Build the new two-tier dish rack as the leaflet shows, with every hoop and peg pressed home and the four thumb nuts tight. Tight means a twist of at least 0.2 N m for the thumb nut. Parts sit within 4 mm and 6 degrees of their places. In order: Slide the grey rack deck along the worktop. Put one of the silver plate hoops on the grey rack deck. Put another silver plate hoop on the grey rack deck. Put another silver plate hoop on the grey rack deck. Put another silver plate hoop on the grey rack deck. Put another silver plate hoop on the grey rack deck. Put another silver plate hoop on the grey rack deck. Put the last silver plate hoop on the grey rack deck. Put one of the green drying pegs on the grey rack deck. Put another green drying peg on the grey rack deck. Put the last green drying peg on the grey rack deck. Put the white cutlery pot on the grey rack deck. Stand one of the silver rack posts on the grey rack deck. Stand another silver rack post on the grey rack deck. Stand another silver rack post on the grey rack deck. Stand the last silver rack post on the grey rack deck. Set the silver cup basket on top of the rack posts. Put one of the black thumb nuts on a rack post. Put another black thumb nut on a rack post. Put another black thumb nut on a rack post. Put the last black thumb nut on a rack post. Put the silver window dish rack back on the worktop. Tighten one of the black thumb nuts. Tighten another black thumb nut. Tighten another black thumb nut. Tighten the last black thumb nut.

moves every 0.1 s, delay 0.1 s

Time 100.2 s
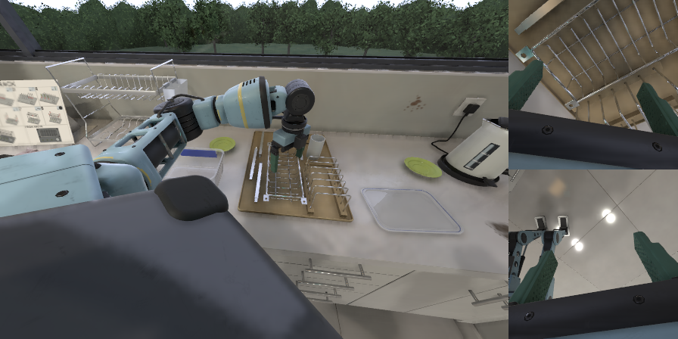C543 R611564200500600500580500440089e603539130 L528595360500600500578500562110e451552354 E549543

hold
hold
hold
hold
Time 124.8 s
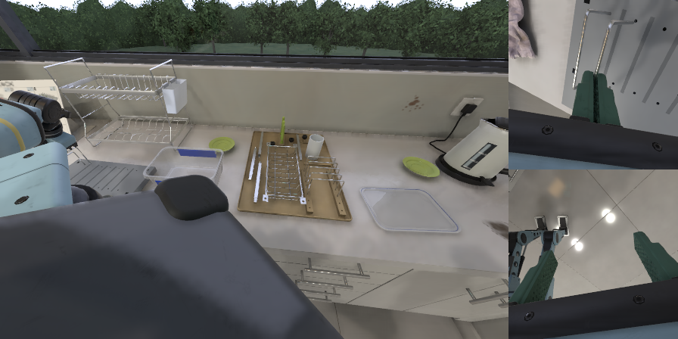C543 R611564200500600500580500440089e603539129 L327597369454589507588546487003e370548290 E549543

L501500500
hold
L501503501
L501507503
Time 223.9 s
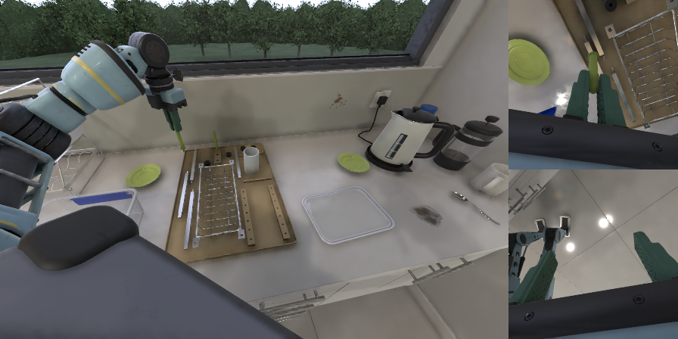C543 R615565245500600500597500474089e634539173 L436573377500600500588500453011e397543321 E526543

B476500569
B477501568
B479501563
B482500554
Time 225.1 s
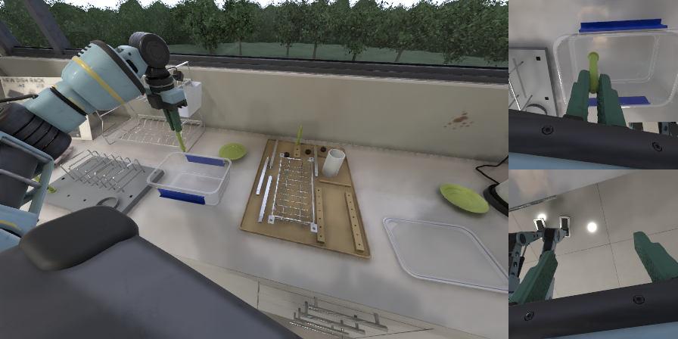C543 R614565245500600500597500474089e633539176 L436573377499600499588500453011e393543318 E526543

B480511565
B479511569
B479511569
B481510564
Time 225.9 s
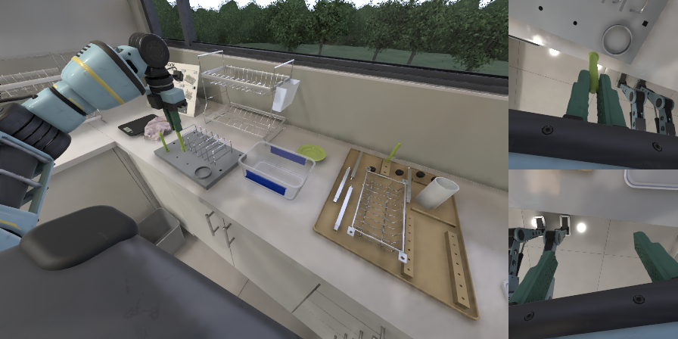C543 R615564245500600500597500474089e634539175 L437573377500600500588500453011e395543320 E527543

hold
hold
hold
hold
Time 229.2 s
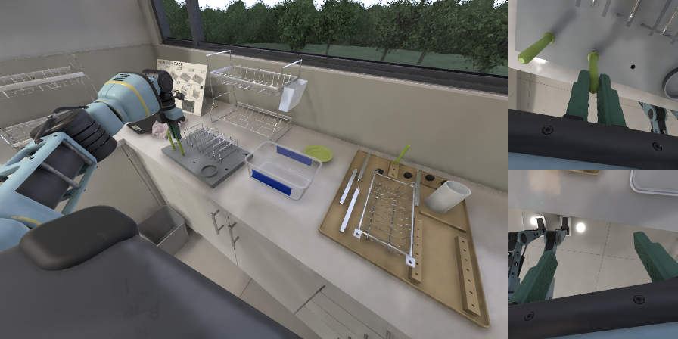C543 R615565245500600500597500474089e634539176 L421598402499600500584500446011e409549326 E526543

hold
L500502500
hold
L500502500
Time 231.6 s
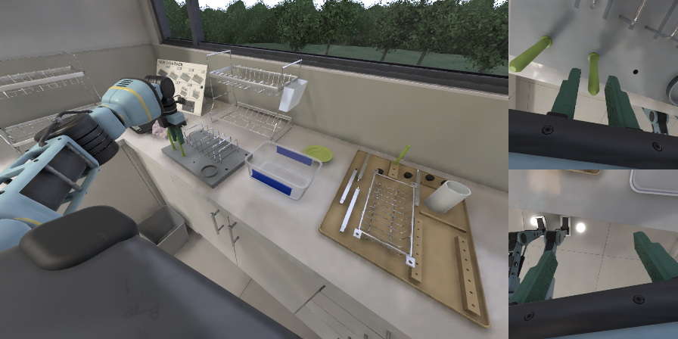C543 R615565245500600500597500474089e634539176 L421602402499600500584500446030e409551326 E526543

hold
hold
L500489500
L500478497
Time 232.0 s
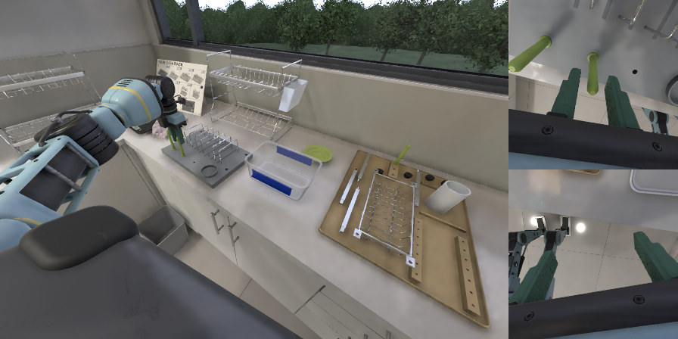C543 R615565245500600500597500474089e634539176 L421601402499600500584500446030e409551326 E526543

L501474487e481489492
L502478475e468491486
L502488465e461499480
L502500459
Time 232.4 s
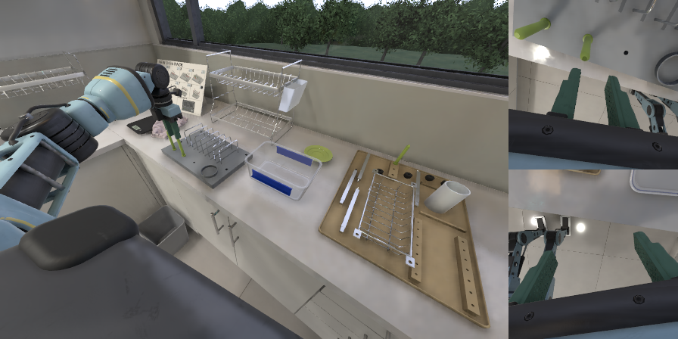C543 R615565245500600500597500474089e634539176 L422591395499600500584501446030e401547323 E526543

L502508466
L502512478
L502510489
hold
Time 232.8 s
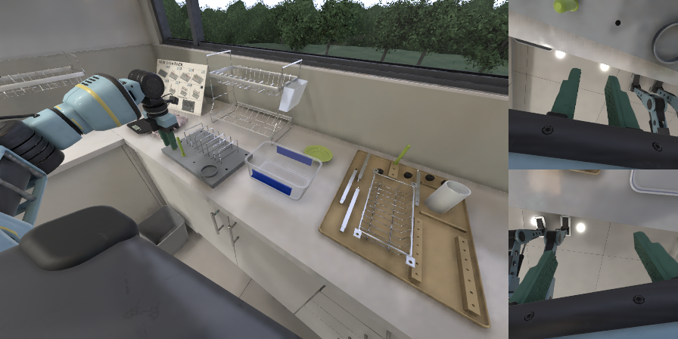C543 R615564245500600500597500474089e634539176 L423594382499600500584501446030e388549315 E526543

hold
hold
hold
B502498494
B506495481
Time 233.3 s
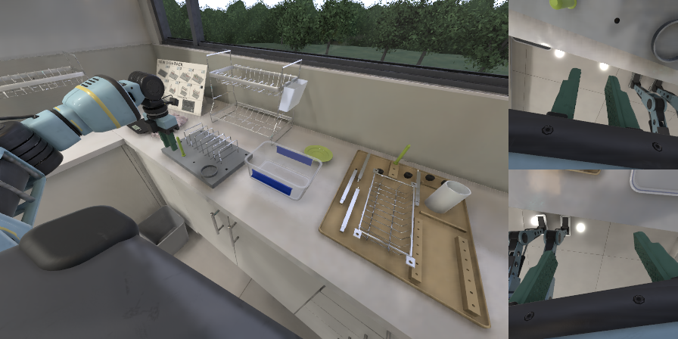C543 R615564245500600500597500474089e634539176 L423595382499600500584500446030e387549314 E526543

B511491465
B515487452
B517483442
B519481434
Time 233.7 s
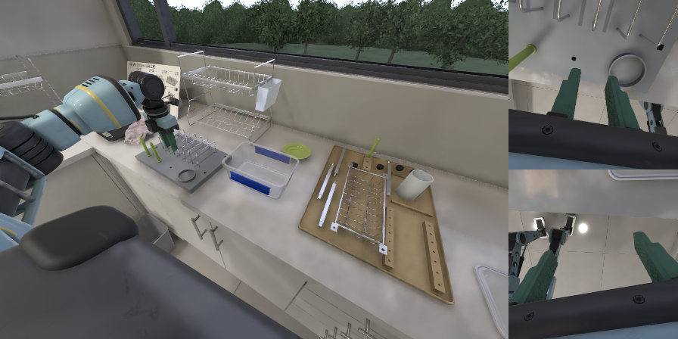C543 R615564245500600500597500474089e633539179 L423595382500600500584500446030e384549311 E527543

L501499499500500500500 B520481431
B520481432
B519482436
B517484444
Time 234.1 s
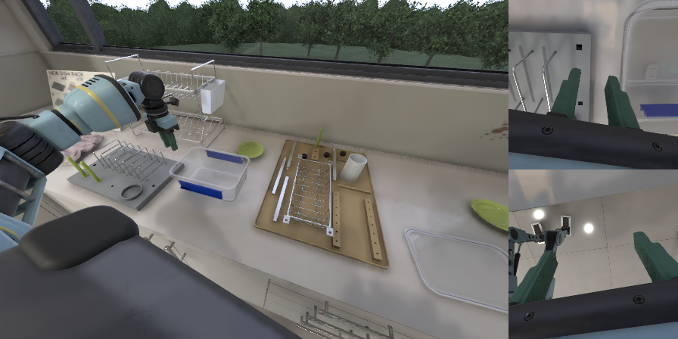C543 R615564245500600500597500474089e633539179 L423595382500600500584500446030e384549311 E526543

L499500499 B513488455
B509492469
B505496484
B503499492
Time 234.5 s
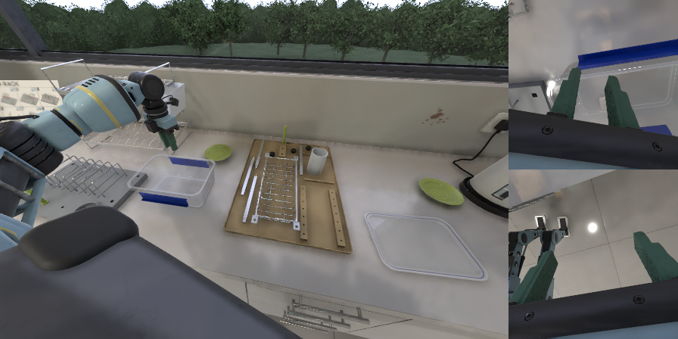C543 R614565245500600500597500474089e633539177 L423594382499600500584500446030e386549313 E526543

B505499485
B511497470
B517495455
B521493444
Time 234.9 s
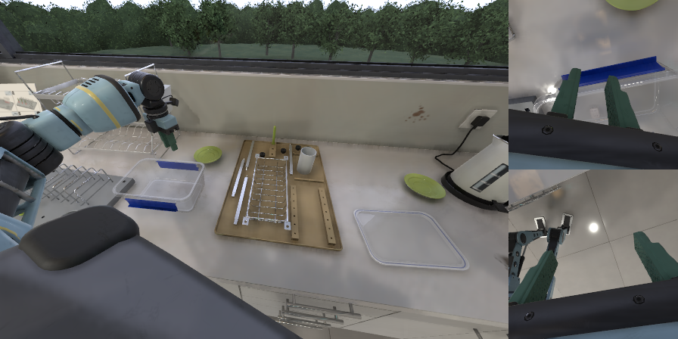C543 R615564245500600500597500474089e634539178 L423595382500600500584500446030e386549312 E527543

B524492436
B526491432
B526491431
B525492433
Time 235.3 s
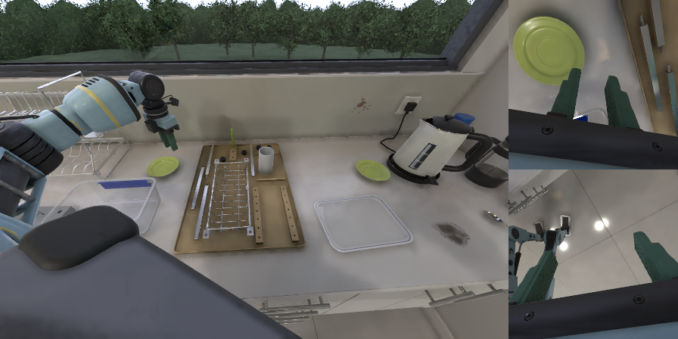C543 R615564245500600500597500474089e634539179 L423595382500600500584500446030e384549310 E526543

B522493440
B518494450
B513496463
B508497477
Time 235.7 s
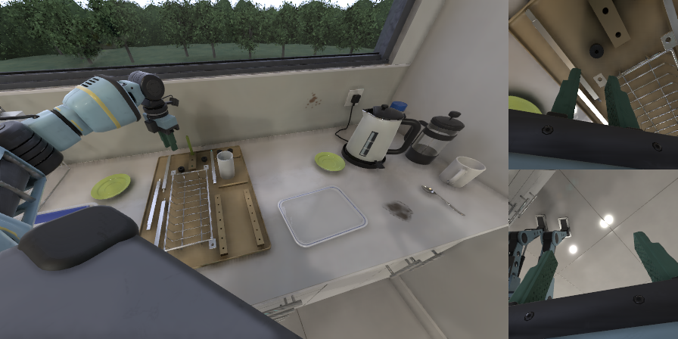C543 R614565245500600500597500474089e633539177 L423595382499600499584500446030e385549312 E526543

hold
hold
hold
hold
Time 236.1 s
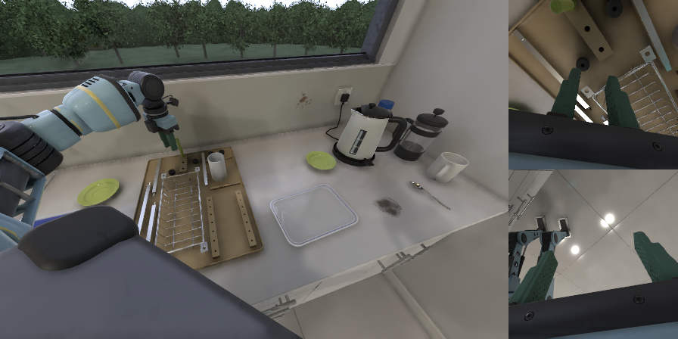C543 R615564245500600500597500474089e634539176 L423595382499600500584500446030e388549314 E526543

hold
hold
hold
hold
L499496511500501500500
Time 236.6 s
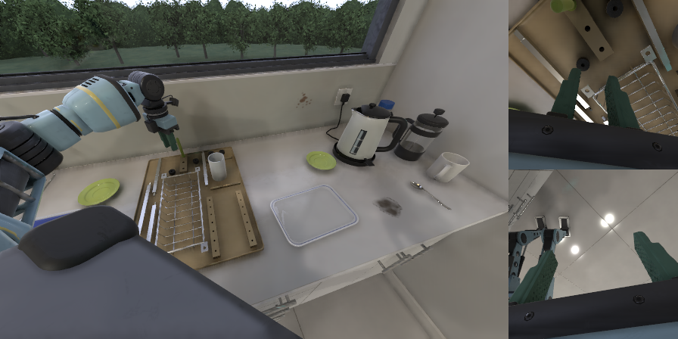C543 R615564245500600500597500474089e634539176 L423595382500600500584500446030e387549314 E526543

L497492524500503500500
L497489534500505500500
L496488538500505500500
L496488534501504500500
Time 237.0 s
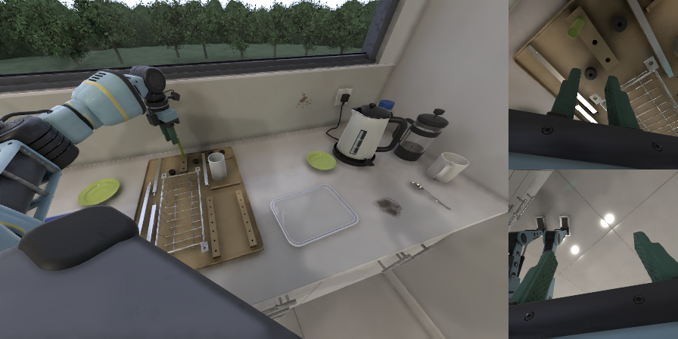C543 R615564245500600500597500474089e634539176 L422592391500600499582500443030e395548320 E526543

L498490527501503500500
L499494516501502501500
L500498506
hold
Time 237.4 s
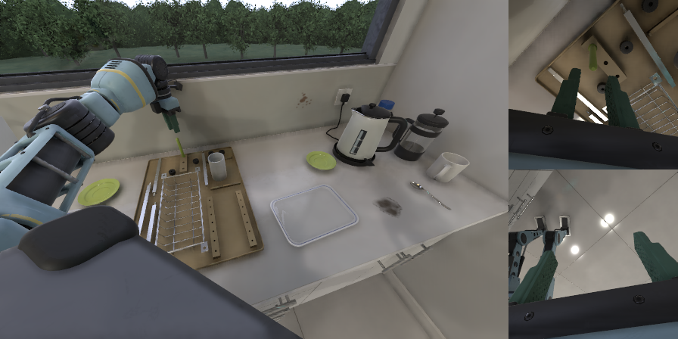C543 R615564245500600500597500474089e634539176 L421588402500600499579499439030e410544327 E526543

hold
hold
hold
L500511498
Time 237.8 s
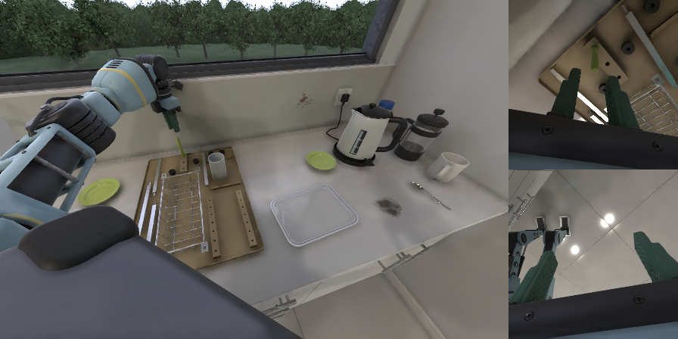C543 R615564245500600500597500474089e634539176 L421587403500600500579500439030e411544327 E526543

L500522496
L500524497
L500521498
L500519499
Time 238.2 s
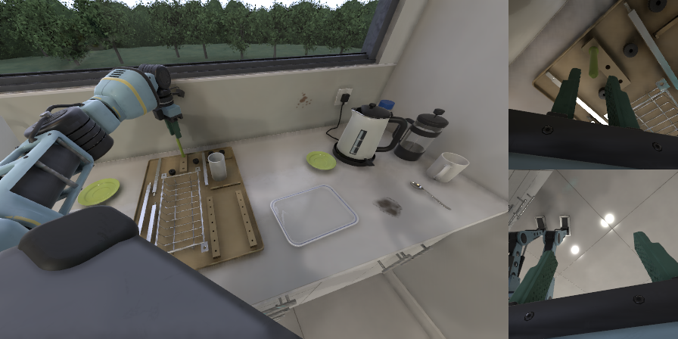C543 R615564245500600500597500474089e634539176 L421595402499600500579501439030e408548326 E526543

L500516500
L500510500
hold
hold
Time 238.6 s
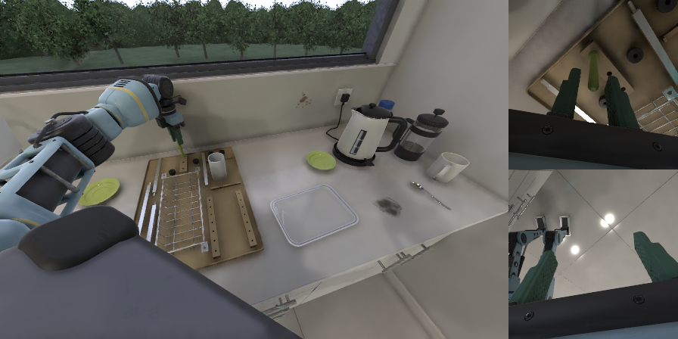C543 R615564245500600500597500474089e634539176 L421602401500600500579500439030e407551325 E526543

L500499500500501500470
hold
hold
hold
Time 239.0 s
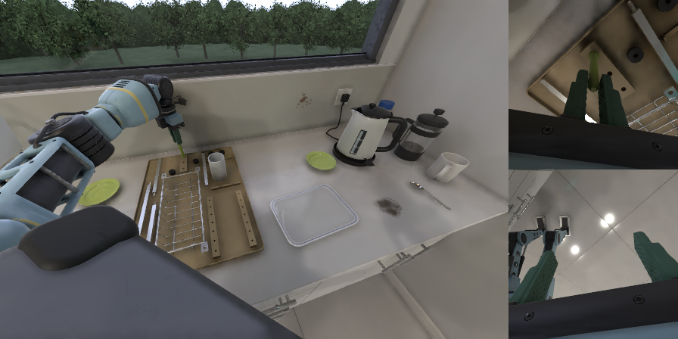C543 R615564245500600500597500474089e634539176 L421602401500600500579500438011e407551325 E526543

hold
hold
L501489500
L501476499
L501463493e492483497
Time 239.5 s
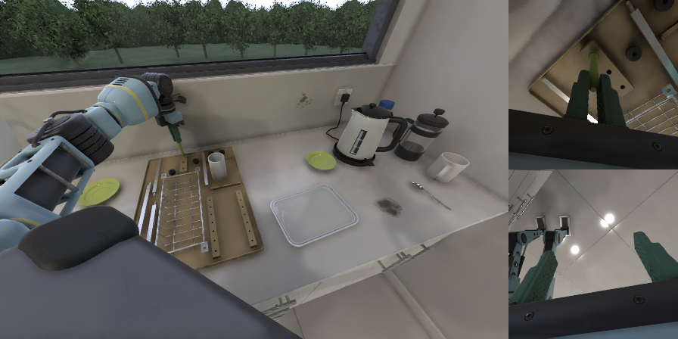C543 R615564245500600500597500474089e634539176 L421598401500600500579500438011e407551325 E526543

L501456484
L502458472
L504466462
L504471462
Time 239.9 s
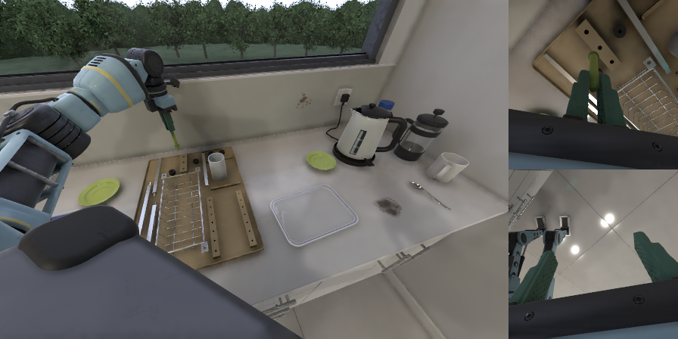C543 R615565245500600500597500474089e634539176 L422581392499600501579501438011e400545322 E526543

L502477469
L502486481
L501495492
hold
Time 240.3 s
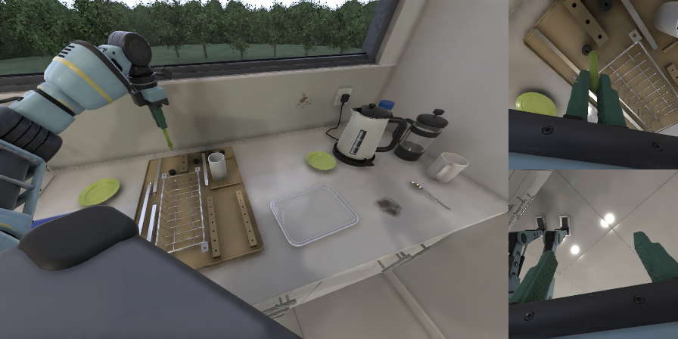C543 R615565245500600500597500474089e634539176 L423572381499600501579501438011e390543316 E526543

hold
hold
B499500503
B496501511
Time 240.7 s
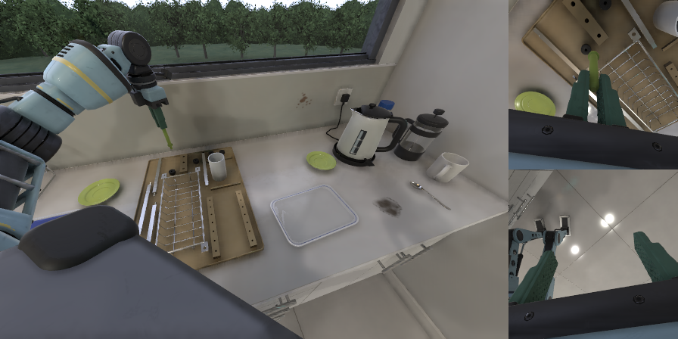C543 R615565245500600500597500474089e634539176 L423572381500600500579500438011e390543316 E526543

B493501522
B490501532
B487502541
B484503549
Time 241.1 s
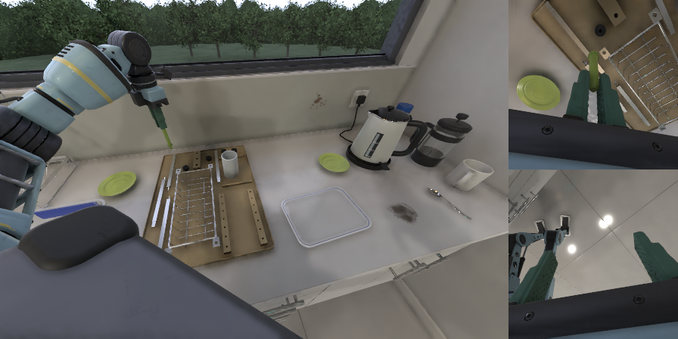C543 R615565245500600500597500474089e634539174 L423572381499600500579500438011e392543318 E526543

B481503557
B479502564
B478502569
B476502573
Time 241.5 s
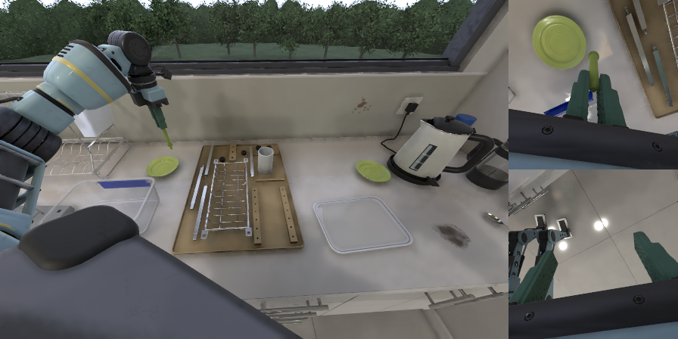C543 R615565245500600500597500474089e634539173 L423572381500600500579500438011e394543319 E526543

B475503576
B475503578
B475503578
B475502577
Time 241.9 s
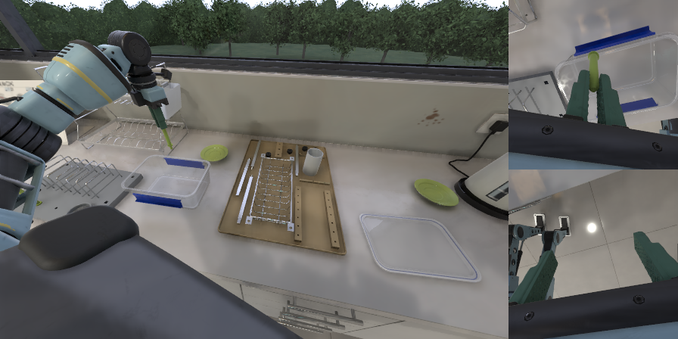C543 R615565245500600500597500474089e634539173 L423572381500600500579500438011e394543320 E526543

B476502575
B477503571
B479503565
B481502559
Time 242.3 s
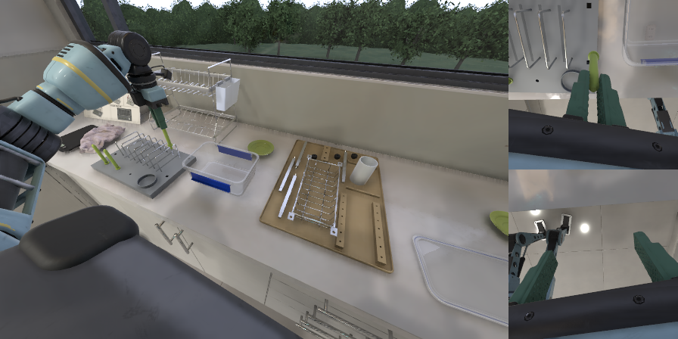C543 R615565245500600500597500474089e634539174 L423572381500600500579500438011e393543319 E526543

B483502552
B486502544
B489502535
B492501525
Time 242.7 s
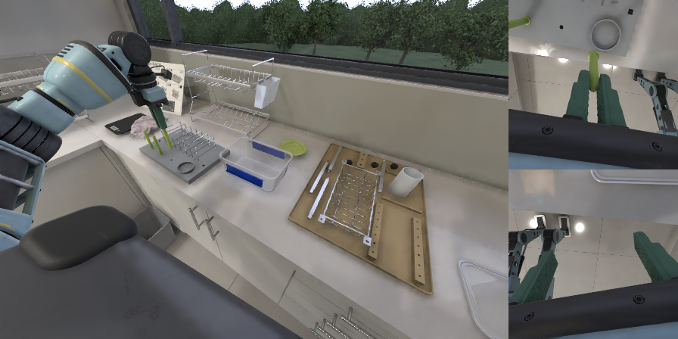C543 R615565245500600500597500474089e634539175 L423572381500600500579500438011e392543318 E526543

B495501515
hold
hold
hold
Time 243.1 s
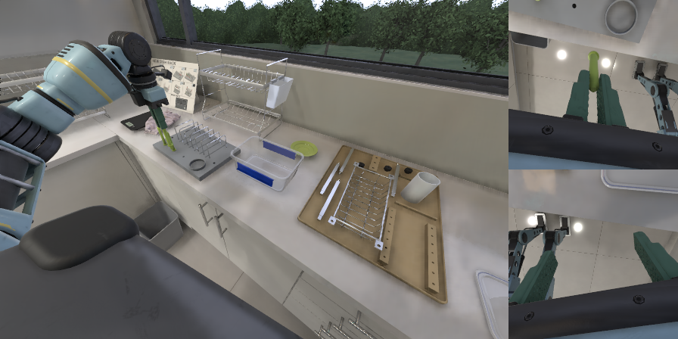C543 R615565245500600500597500474089e634539176 L423572381500600500579500438011e390543316 E526543

hold
hold
hold
L499511511500501500500
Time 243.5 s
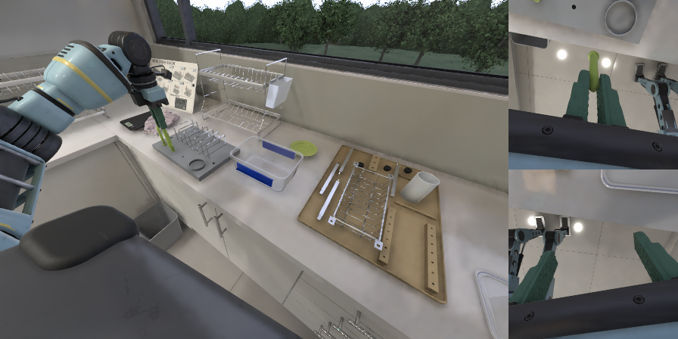C543 R615565245500600500597500474089e634539176 L423572381500600500579500438011e390543316 E526543

L497523523500503500500
L496533532500504500500
L494537537501504500500
L495535531501504501500
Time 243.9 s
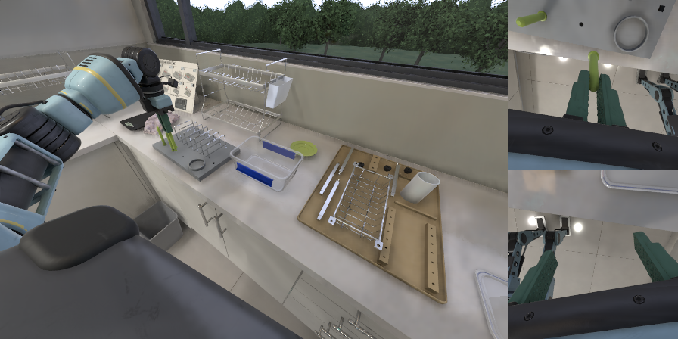C543 R615565245500600500597500474089e634539176 L421583391500600499576500435011e395545320 E526543

L497528521
L498515511
L500504503
L500500500
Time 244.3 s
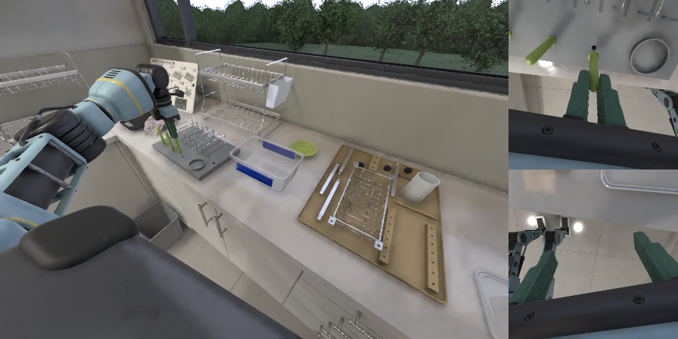C543 R615565245500600500597500474089e634539176 L420593399499600500574501433011e404548324 E526543

hold
hold
L501504501
L502508502
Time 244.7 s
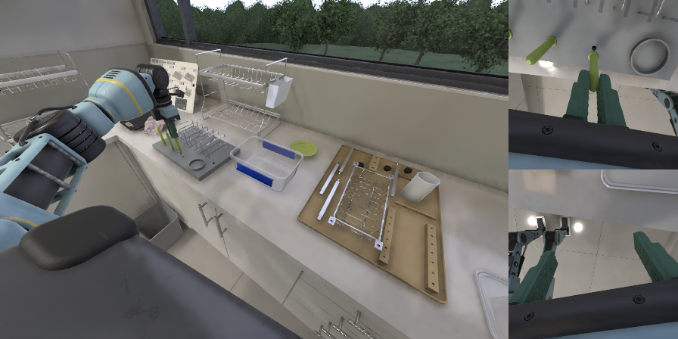C543 R615565245500600500597500474089e634539176 L420593399499600500574501433011e404548324 E526543

L502509502500501499500
L501508501
L500508500
L500507500
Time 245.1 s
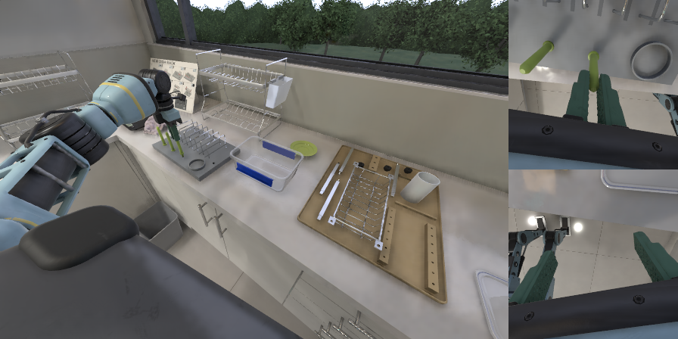C543 R615565245500600500597500474089e634539176 L421597400500600500573500432011e405550325 E526543

L500505500
hold
hold
L500507500
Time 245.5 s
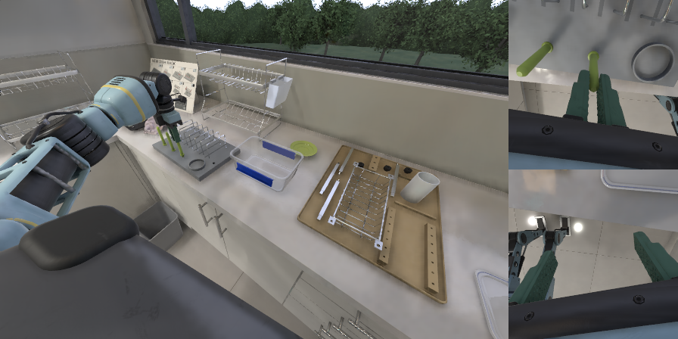C543 R615565245500600500597500474089e634539176 L421599400500600501574500432011e405551325 E526543

L500512499
L500513500
L500514500
hold
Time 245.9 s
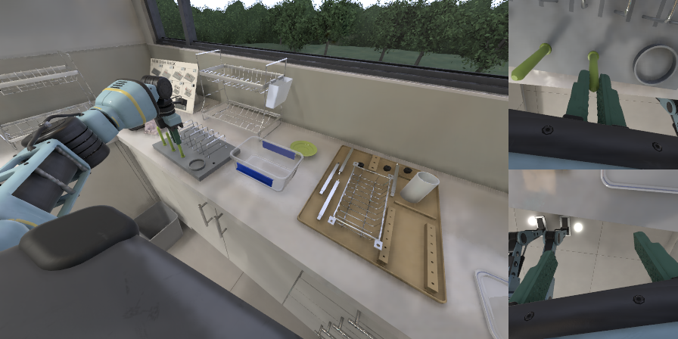C543 R615565245500600500597500474089e634539176 L421601400500600501574501432011e404552325 E526543

hold
hold
L500505500
L500501500
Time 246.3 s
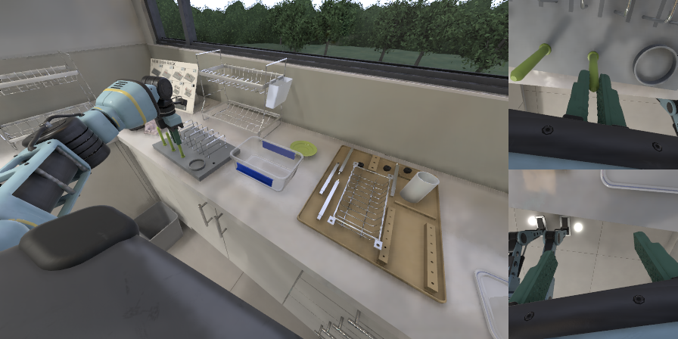C543 R615565245500600500597500474089e634539177 L421601400500600501574501432011e404552325 E526543

L500500500
hold
hold
hold
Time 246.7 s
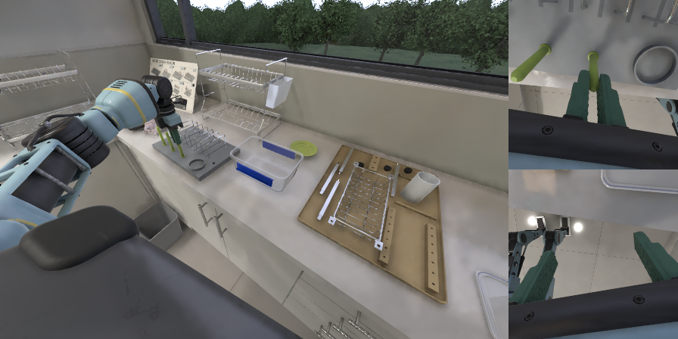C543 R615565245500600500597500474089e634539176 L421601400500600501574500432011e405552324 E526543

hold
L500501500499500500519
hold
L500501500
